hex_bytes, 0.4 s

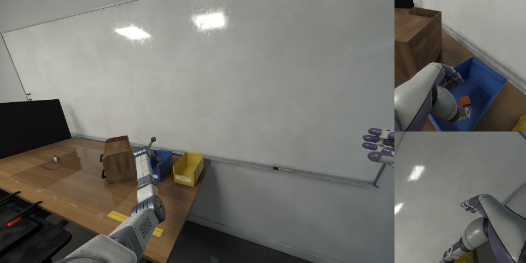R 326 99 217, -66 -6 75, 75 -8 65, 96, tips 15 -12 123, 21 106 124, 4 106 125, -13 107 122, -28 104 102. L -291 475 815, 43 72 54, 78 0 -62, 52, tips 15 -13 124, 21 -80 125, 4 -80 125, -13 -80 122, -28 -82 110. Base. Camera 625, 0 32 95, 100 0 0

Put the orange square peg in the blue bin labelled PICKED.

8008008008008008000008008008008008008008008008008008008008008008008A1A0A48A80D8007FE73E800800800800800800800800800800800800800800800800800800
